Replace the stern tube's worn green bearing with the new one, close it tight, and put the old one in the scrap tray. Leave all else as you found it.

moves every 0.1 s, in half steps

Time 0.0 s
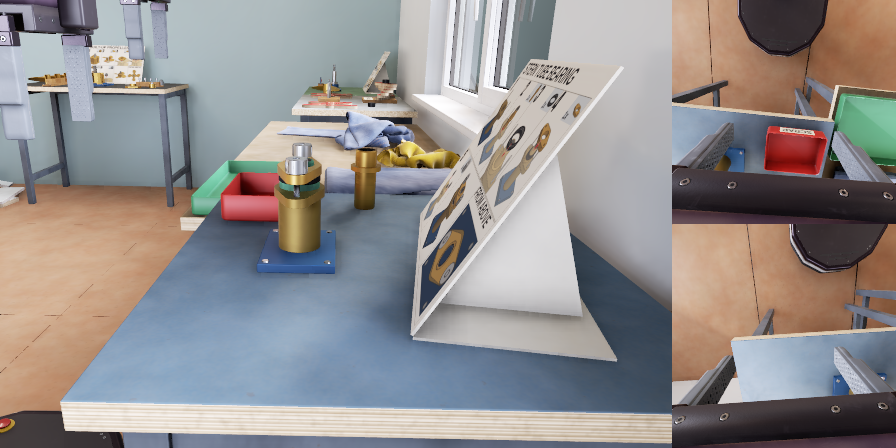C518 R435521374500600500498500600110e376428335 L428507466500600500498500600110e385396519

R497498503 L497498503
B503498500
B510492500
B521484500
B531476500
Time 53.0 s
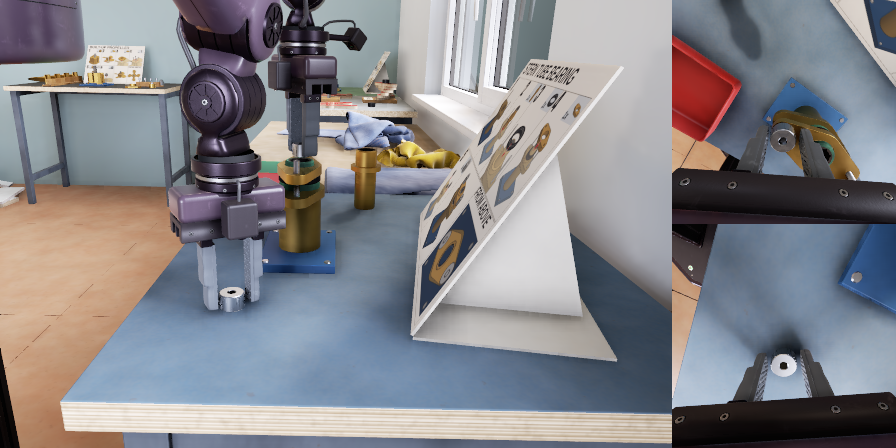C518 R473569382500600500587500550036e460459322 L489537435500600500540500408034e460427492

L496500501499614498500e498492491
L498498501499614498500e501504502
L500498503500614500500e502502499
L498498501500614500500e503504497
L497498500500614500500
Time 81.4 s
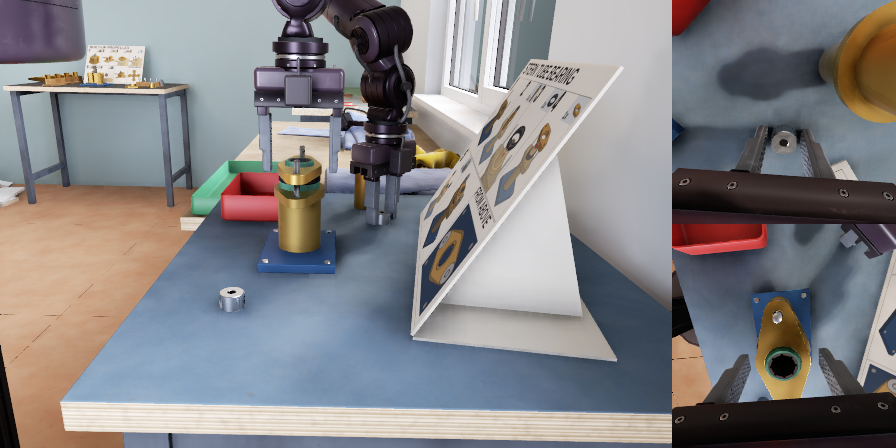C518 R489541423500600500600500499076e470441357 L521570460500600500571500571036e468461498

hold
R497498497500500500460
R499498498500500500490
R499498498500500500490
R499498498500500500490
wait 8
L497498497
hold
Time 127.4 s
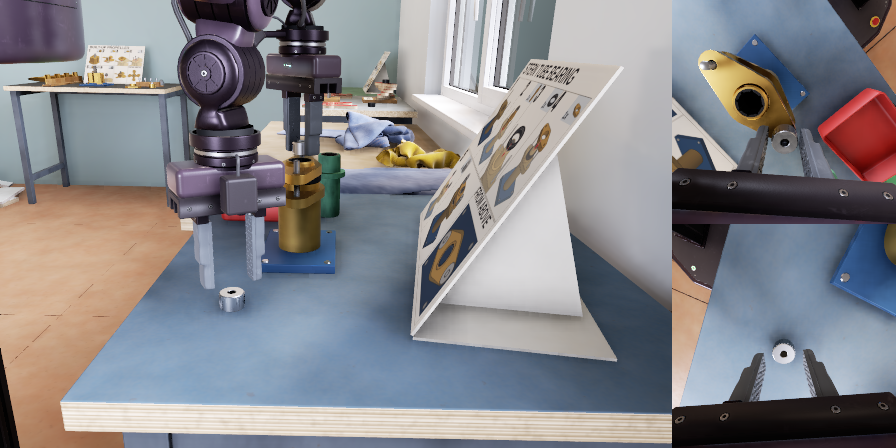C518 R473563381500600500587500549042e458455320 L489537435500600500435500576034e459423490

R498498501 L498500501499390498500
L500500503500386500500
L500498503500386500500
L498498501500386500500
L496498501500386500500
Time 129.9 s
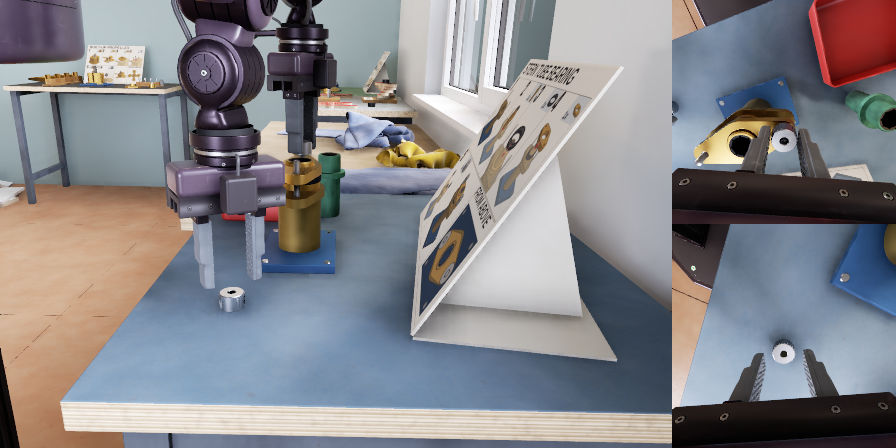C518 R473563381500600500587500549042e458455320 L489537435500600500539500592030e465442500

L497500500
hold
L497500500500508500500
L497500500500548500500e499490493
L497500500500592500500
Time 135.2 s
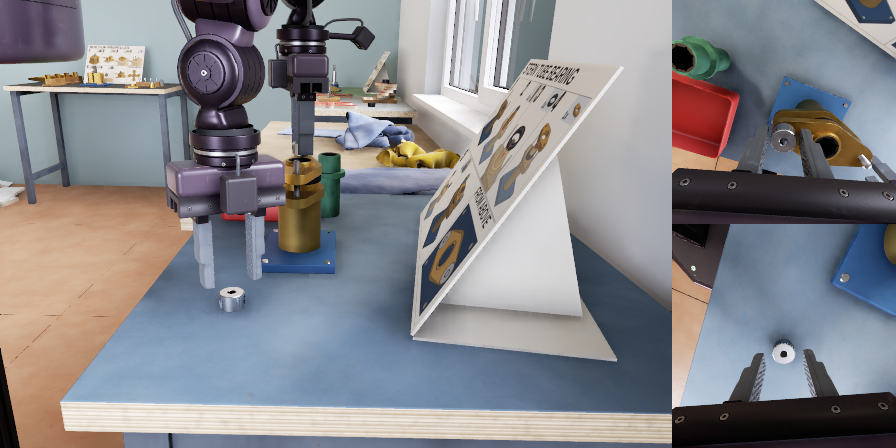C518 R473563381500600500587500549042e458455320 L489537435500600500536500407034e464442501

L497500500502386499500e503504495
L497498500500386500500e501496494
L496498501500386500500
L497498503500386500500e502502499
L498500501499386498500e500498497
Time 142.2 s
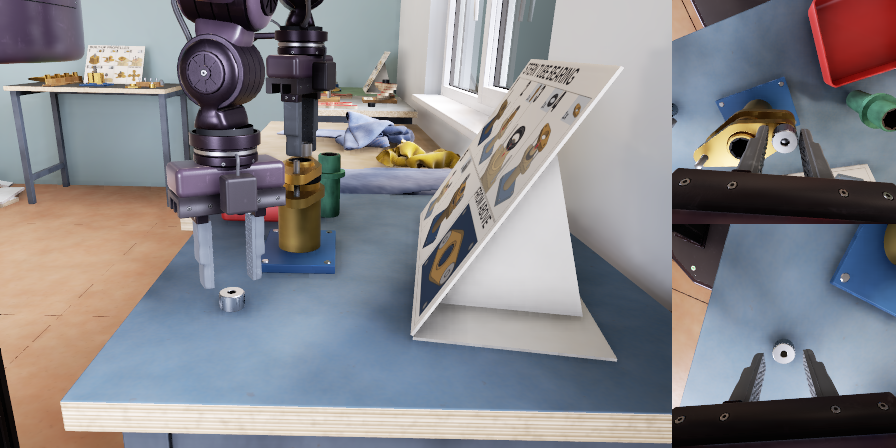C518 R473563381500600500587500549042e458455320 L489537435500600500541500591034e465443500

hold
hold
L497498503500500500466
L497498503500508500500
L498498501500548500500e498486494
L498500501500592500500
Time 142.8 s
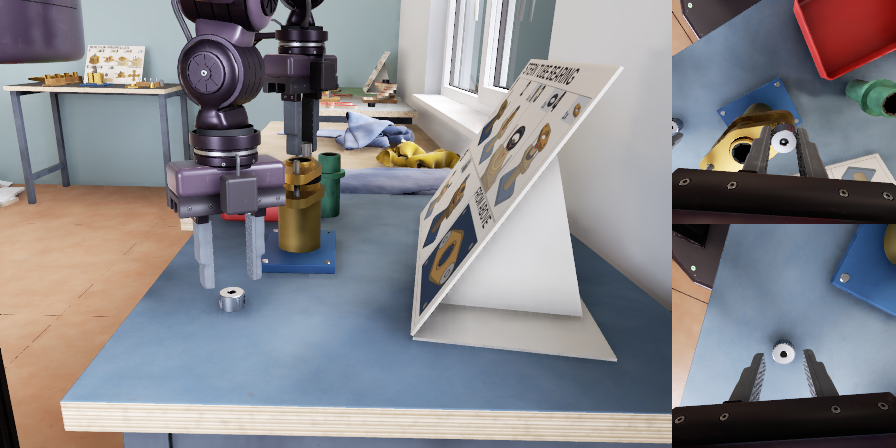C518 R473563381500600500587500549042e458455320 L489537436500600500553500585026e465442500

L497500500500610500500e497478487
L497500500500614500500
L497500500500614500500e494472487
L497500500500614500500
L497500500500614500500
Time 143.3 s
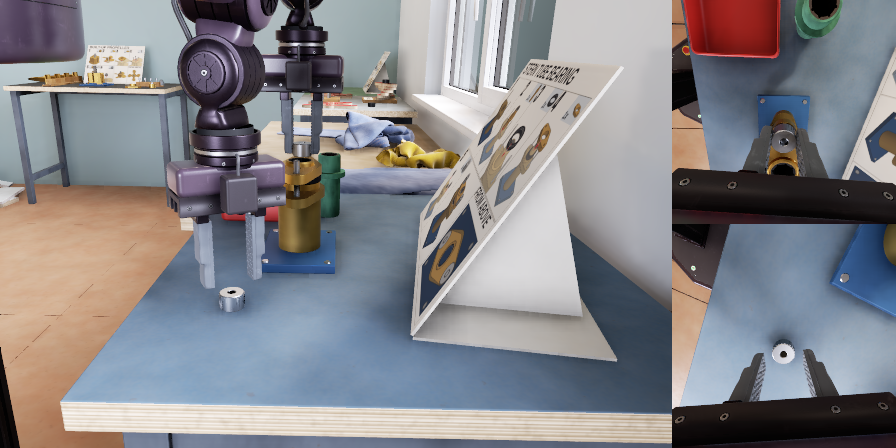C518 R473563381500600500587500549042e458455320 L489537436500600500598500483026e463435497

L497500500500614500500e493474479
L497500500500614500500
L496500498500614500500
L496500498501614502500e492474475
L497498500501614502500
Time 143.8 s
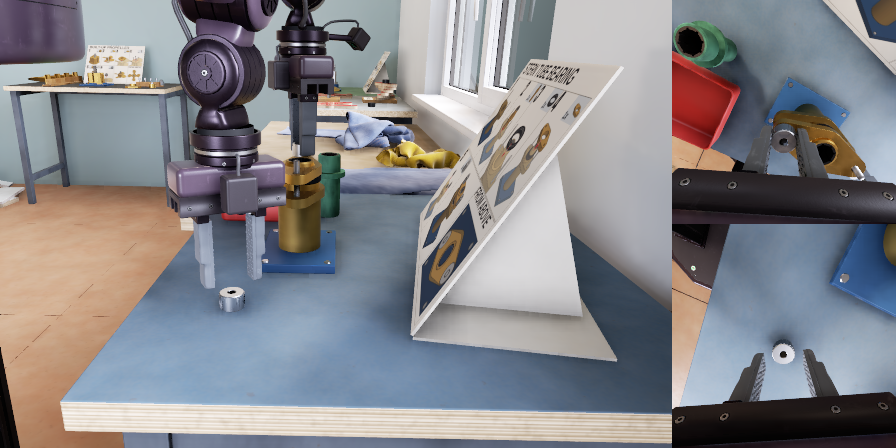C518 R473563382500600500587500549042e458455320 L489537436500600500530500405026e460427493

L496498501500614500500e497488487
L496498501500614500500e501498494
L496498501500616500500e502502493
L496498501500614500500e503504497
L496498501500614500500e502500493
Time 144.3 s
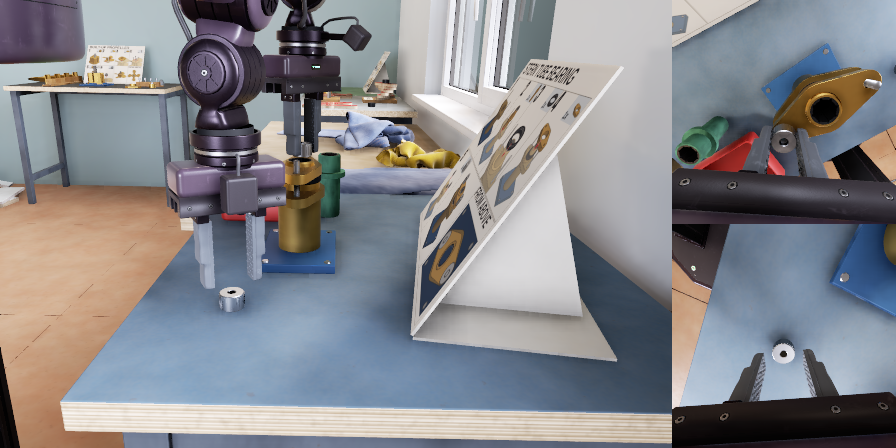C518 R473563381500600500587500549042e458455320 L489537435500600500429500429026e460425491

L496498501500614500500e503504497
L496498501500614500500e504508499
L496498501500614500500e503504497
L497498503500614500500e503506497
L497500503500614500500e501502494
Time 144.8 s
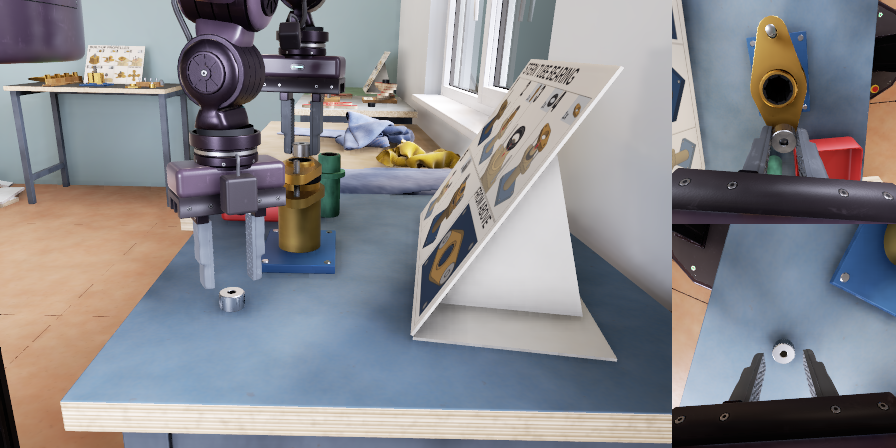C518 R473563381500600500587500549042e458455320 L489537435500600500405500530026e460425491

L498500501500614500500e503504497
L498500501500608500510
L498498501500566500508
L498498501500522500500
hold
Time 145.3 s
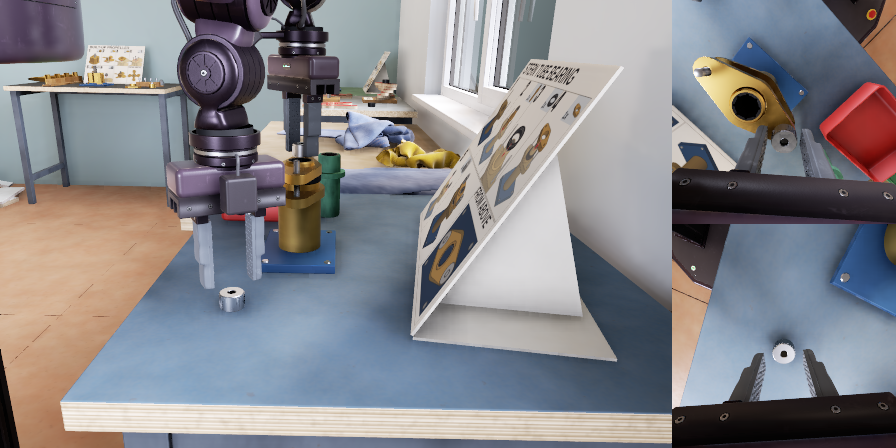C518 R473563381500600500587500549042e458455320 L489537435500600500440500580036e459424490

L498500501500492500500
L498500501500450497500
L498498501500408497500
L497498503500390500500
L497500503500386500500
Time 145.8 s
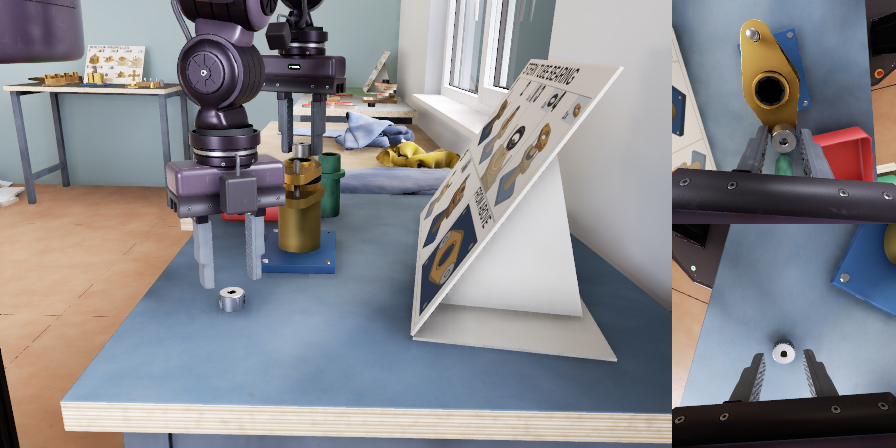C518 R473563381500600500587500549042e458455320 L489537435500600500403500524034e461428493

L498500501500386500500
L497498500499386498500
L497498500499386498500
L497500503500386500500e508526509
L497500503500386500500
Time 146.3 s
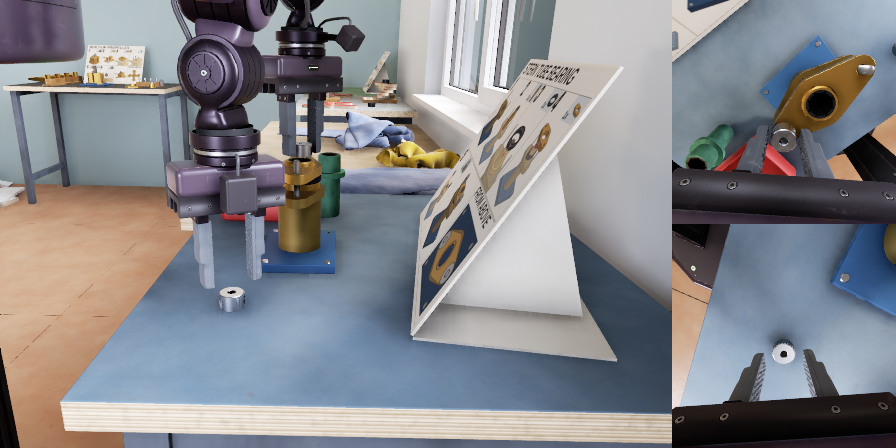C518 R473563381500600500587500549042e458455320 L489538435500600500434500425034e463436498

L497498500500386500500
L498498501500386500500
L498500501500386500500e505520503
L498500501500386500500e502502496
L497498500500386500500
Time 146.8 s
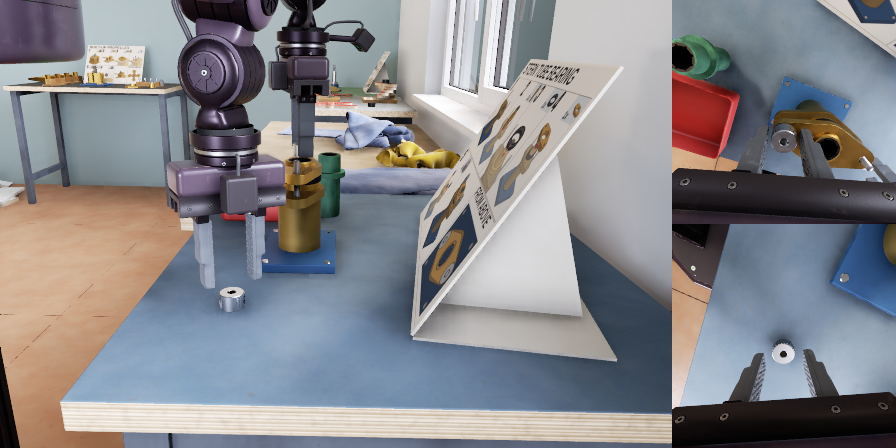C518 R473563381500600500587500549042e458455320 L489537435500600500537500407034e465441500

L497498500502388499500e502502499
L497500503502386499500e501496494
L498498501500386500500e502504499
L497498500500386500500e502500499
L497500503500386500500e502502496
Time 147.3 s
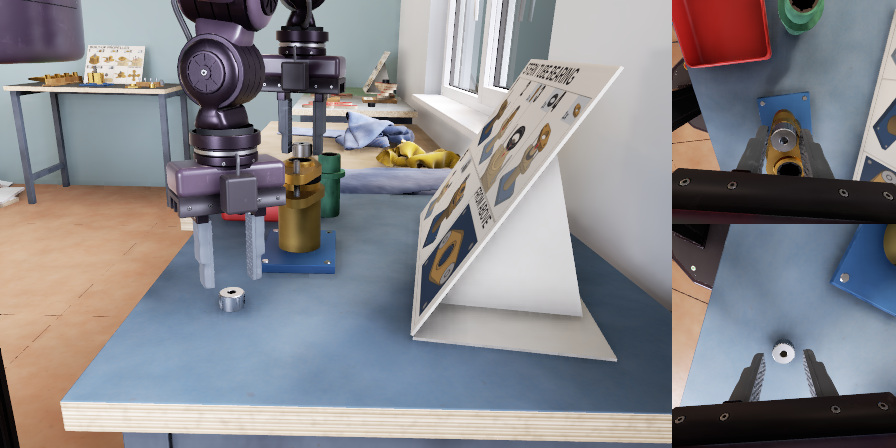C518 R473563381500600500587500549042e458455320 L489537435500600500599500489034e465442500

L497500503500386500500e500496497
L498500501500386500500
L497498500500388500500e500498497
L496498501500386500500e500498497
L498496501499394498466
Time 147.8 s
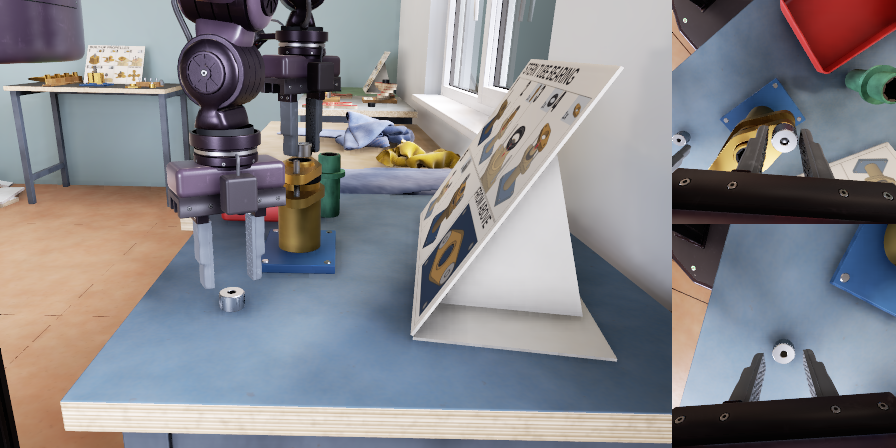C518 R473563381500600500587500549042e458455320 L489537435500600500556500583034e465442500

L498500501500434500500
hold
L498498501500496500500
L497498500499508498500
L497498500500550500500e498486494
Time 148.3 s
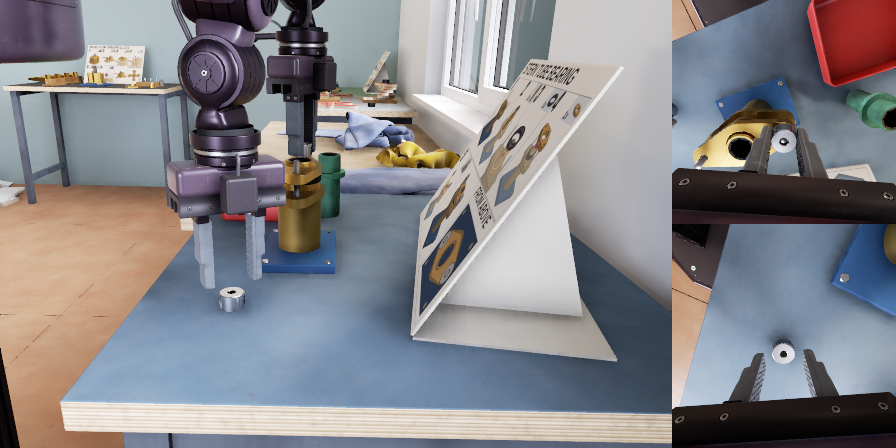C518 R473563381500600500587500549042e458455320 L489537435500600500541500591026e465444501

L497498500500592500500
L497498500500610500500e497478490
L497498500500614500500
L497498500500616500500e494470484
L497498500500614500500
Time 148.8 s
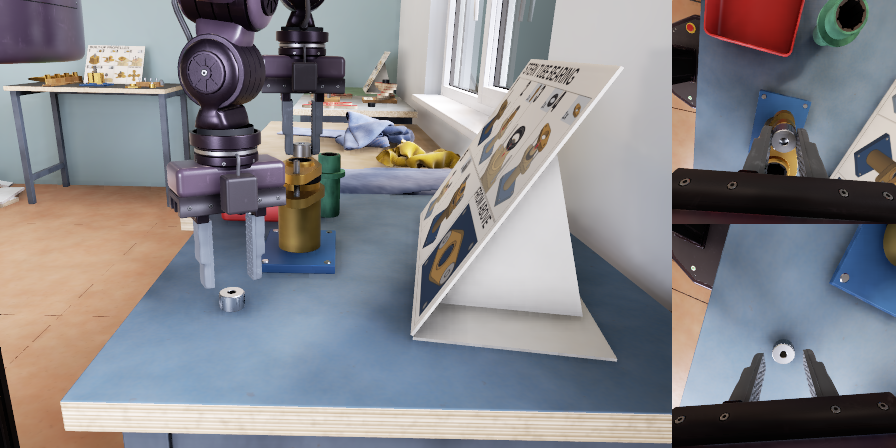C518 R473563382500600500587500549042e458455320 L489538436500600500599500515026e464437498

L497498500500614500500
L497498500500614500500e493474482
L497498500500614500500
L497498500500612500500
L497498500500614500500e492472478
